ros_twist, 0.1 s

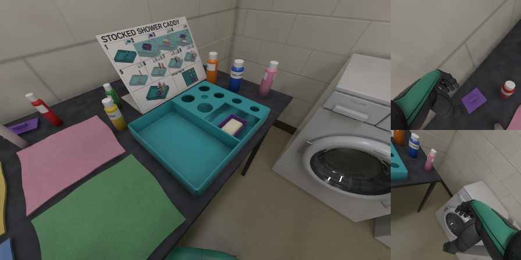R 407 -461 193, 0 0 -100, 99 -17 0, 82, tips 15 -2 124, 21 95 125, 3 95 125, -13 95 121, -27 96 106. L 482 730 184, 2 -16 -99, -84 -53 7, 45, tips 15 -17 124, 21 -77 126, 4 -77 126, -13 -78 122, -27 -79 109. Base. Head 6 34. Camera 183 9 391, 68 8 -73, 10 -100 -2

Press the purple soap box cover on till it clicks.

right_twist: {linear: {x: 0.000, y: 0.000, z: 0.000}, angular: {x: 0.00, y: 0.00, z: 0.00}}
right_gripper: {position: 0.082}
right_thumb: {thumb_x: 0.000, thumb_y: 0.000, thumb_z: 0.000}
right_index: {index_x: 0.000, index_y: 0.000, index_z: 0.000}
right_middle: {middle_x: 0.000, middle_y: 0.000, middle_z: 0.000}
right_ring: {ring_x: 0.000, ring_y: 0.000, ring_z: 0.000}
right_little: {little_x: 0.000, little_y: 0.000, little_z: 0.000}
left_twist: {linear: {x: 0.011, y: -0.002, z: -0.197}, angular: {x: 0.00, y: 0.00, z: 0.00}}
left_gripper: {position: 0.045}
left_thumb: {thumb_x: 0.000, thumb_y: 0.000, thumb_z: 0.000}
left_index: {index_x: 0.000, index_y: 0.000, index_z: 0.000}
left_middle: {middle_x: 0.000, middle_y: 0.000, middle_z: 0.000}
left_ring: {ring_x: 0.000, ring_y: 0.000, ring_z: 0.000}
left_little: {little_x: 0.000, little_y: 0.000, little_z: 0.000}
cmd_vel: {linear: {x: 0.000, y: 0.000}, angular: {z: 0.00}}
head: {pan: 0.00, tilt: 0.00}
